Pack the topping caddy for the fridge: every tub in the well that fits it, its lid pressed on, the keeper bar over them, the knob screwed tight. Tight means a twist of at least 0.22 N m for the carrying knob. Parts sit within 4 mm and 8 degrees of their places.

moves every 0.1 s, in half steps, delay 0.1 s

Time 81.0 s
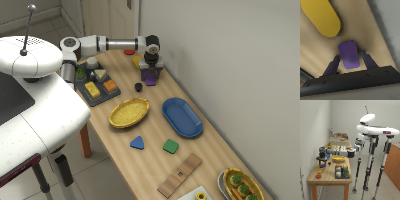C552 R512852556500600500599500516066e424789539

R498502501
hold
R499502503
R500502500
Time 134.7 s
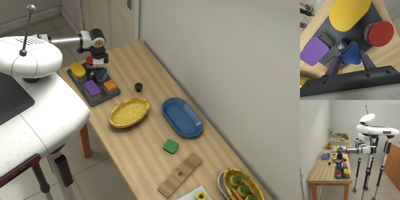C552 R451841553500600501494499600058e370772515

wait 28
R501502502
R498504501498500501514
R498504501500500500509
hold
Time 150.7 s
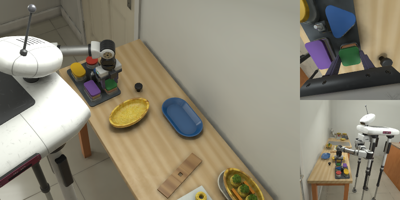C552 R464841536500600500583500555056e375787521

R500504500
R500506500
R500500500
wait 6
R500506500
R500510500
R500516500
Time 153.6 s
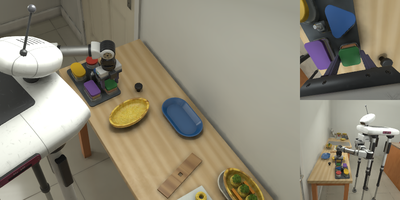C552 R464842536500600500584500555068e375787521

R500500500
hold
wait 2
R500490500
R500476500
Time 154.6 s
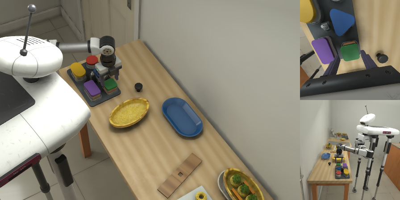C552 R464834535500600500584500554064e375783521

R553474426500524500500
R558492419500526500500
R560504418498528501500
R561506420498528501500
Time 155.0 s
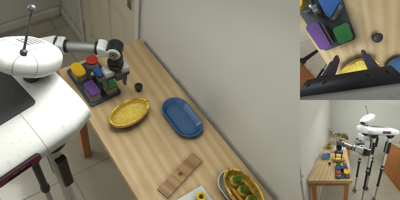C552 R475827520500600501592500539068e385778527

R561504420500528500500
R558500419500530500504
R558502419499528498500
R558504419499528498500
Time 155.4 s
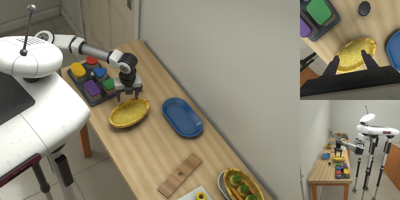C552 R488828503499600501598501518068e404775534

R560506418500528500500
R561504417498528501503
R561502417497528499500
R559502417499528498504
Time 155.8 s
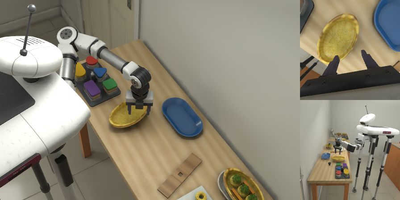C552 R501829485499600501600501496068e428773538

R560502418499528498500
R561504420500528500500
R560502418500528500500
R559500417499528498500
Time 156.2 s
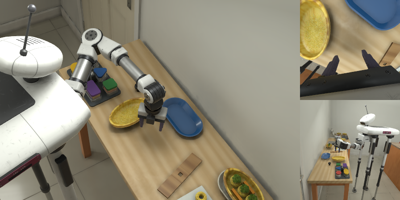C552 R514830467499600500597501475071e454771534

R560500418499528498505
R562500419499528498503
R561498417500528500500
R559500417500528500500
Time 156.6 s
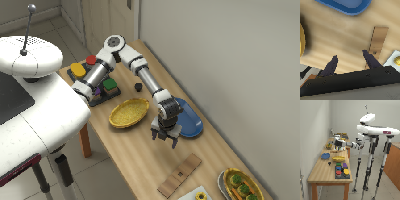C552 R527830449500600500589500455077e477770523

R560508418499528498500
R558518424499526498500
R544546440499520498500
R527570460499514498500
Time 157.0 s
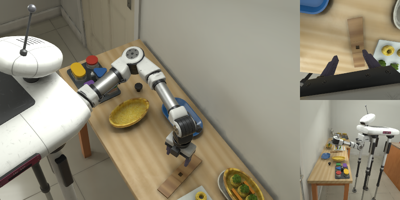C552 R540831431499600501578501438075e495772508

R512578483499508498500
R504570498
R500550500
R500530500500500500500
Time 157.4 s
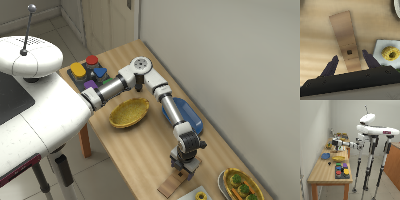C552 R544847426500600500574500432075e500780504

R500514500
hold
hold
R500500500
R500502500
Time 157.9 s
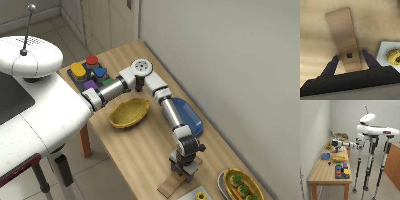C552 R544851426500600500574500432075e501782504

R498504501
R498504501
R498504501500498500500
hold
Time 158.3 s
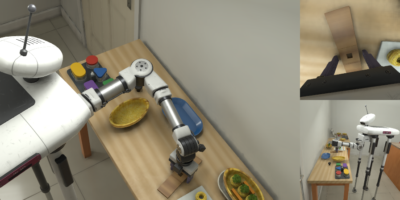C552 R544852426500600500574500432075e501782504

R501502502
R501502502
hold
R500504500
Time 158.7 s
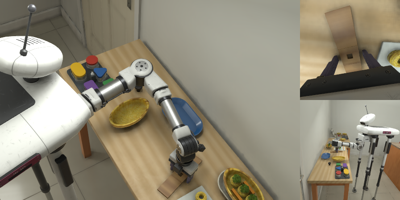C552 R544852426500600500574500433075e500783504

hold
R500504500
R500504500
hold
R500500500
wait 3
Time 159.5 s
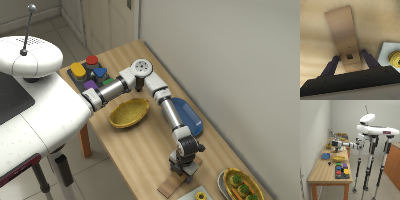C552 R544853426500600500574500433075e501783504

hold
hold
hold
R498498501500500500467
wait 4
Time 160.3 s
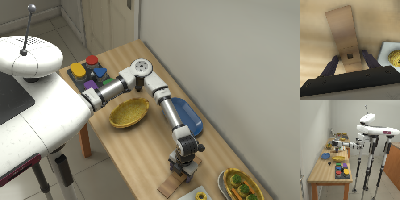C552 R544852426500600500574500433073e500783504

hold
hold
hold
R500490500
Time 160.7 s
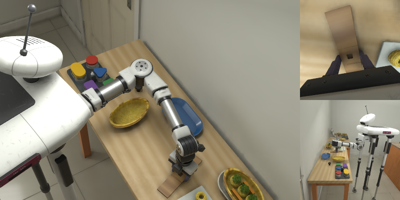C552 R544852426500600500574500433055e500783504

R500476500
R499458498
R499440498
R500422500500498500500
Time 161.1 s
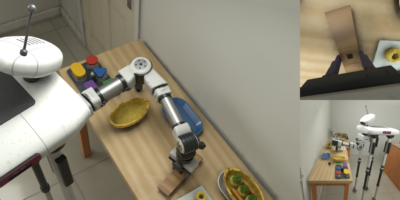C552 R543846426500600500574500433055e500780504

R498408505500496500500
R488414522500490500500
R475430539500486500500
R462458562499480503500
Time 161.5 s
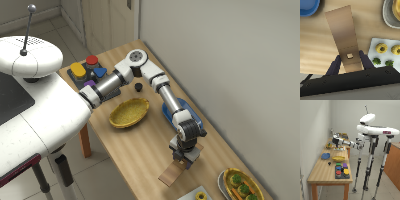C552 R542827429501600500578500437055e497771506

R453482580501476502500
R449496586500476500500
R449498586500476500500
R451498585501476502500
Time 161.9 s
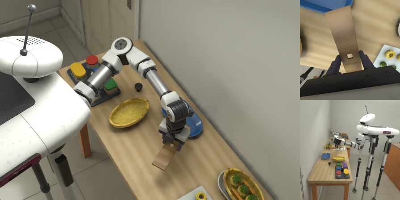C552 R532823446501600500587499451055e482767519

R452498582501476502500
R454498582501476502500
R454498582500474500500
R449498582500476500500
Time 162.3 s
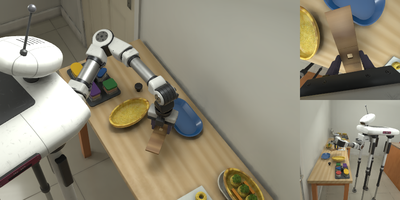C552 R521823464500600500595500468055e463768530

R447500581501476502500
R445500582501476502500
R444498580500476500500
R440496577500476500500
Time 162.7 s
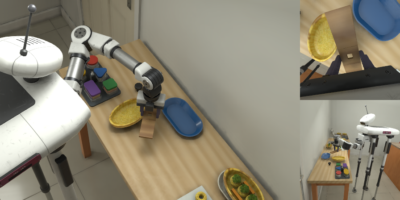C552 R509823482500600500599500487055e440769536

R439498575501478502500
R439500575501478502500
R439502578500478500500
R437500574500478500500
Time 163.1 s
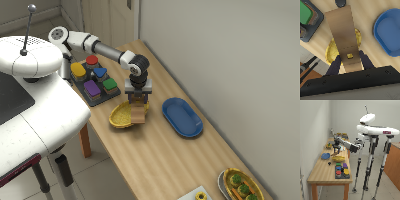C552 R496822499500600500600500504055e417772537

R435498571501478502500
R436498568501478502500
R436498568500478500500
R433500567500478500500
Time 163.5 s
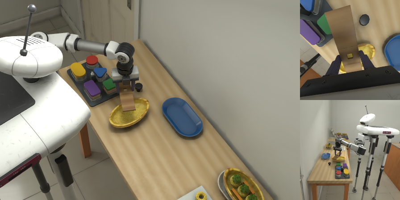C552 R482822514500600500598500521055e396776532

R430502565501480502500
R426502562501480502500
R423500561500480500500e427484445
R422500564500480500500
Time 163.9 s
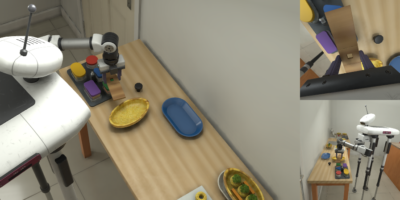C552 R466823528500600499593500536055e379779523

R424498567501480502500e447492453
R425502565501480502500
R429510558503480501500
R446524545502486499500
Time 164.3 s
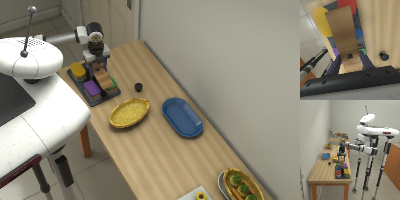C552 R449823542500600500587500550055e366777512

R467534532500490500500
R484532517
R494526505
R500514500
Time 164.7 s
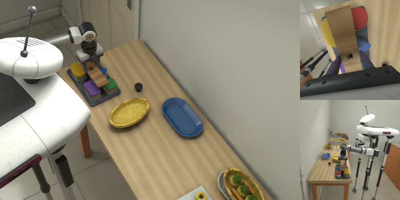C552 R442830548500600500584500555055e362781508

R500506500
R500502500
R500502500
hold
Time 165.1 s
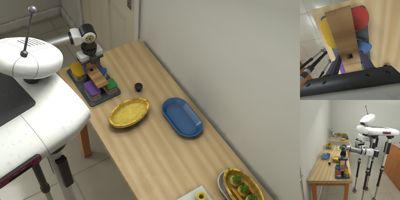C552 R442831548500600500584500555055e362782508

hold
R502502499
hold
hold
hold
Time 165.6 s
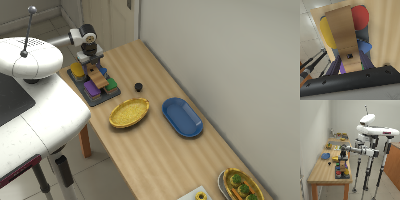C552 R443832548500600500584500555055e362783508

hold
R501500502
R501502502
R500504500
R500504500
R501504502
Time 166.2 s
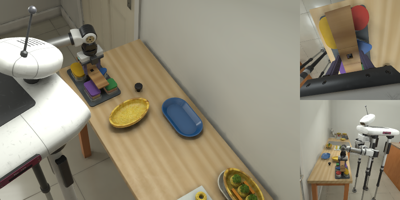C552 R443832548500600500584500555055e362783509

R501508502
R501510502
R500508500
R500508500
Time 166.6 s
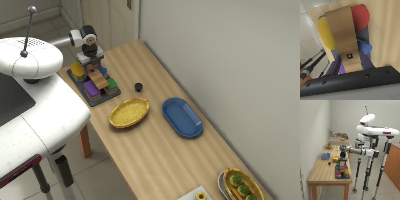C552 R443834549500600500584500555055e362784509

R500510500
R500508500
R500506500
R500506500
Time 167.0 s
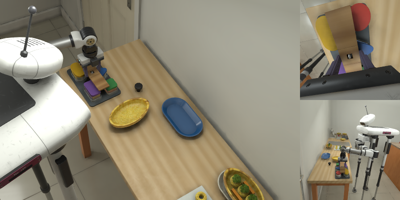C552 R443836549500600500584500555055e362785509

R502506499
R502504499
R500504500
R500506500
hold
R500500500
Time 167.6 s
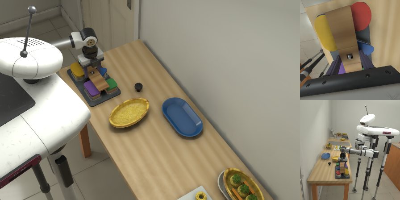C552 R443837549500600500584500555055e362785509

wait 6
R500498500
hold
hold
hold
R500502500
R497502499
R497502499
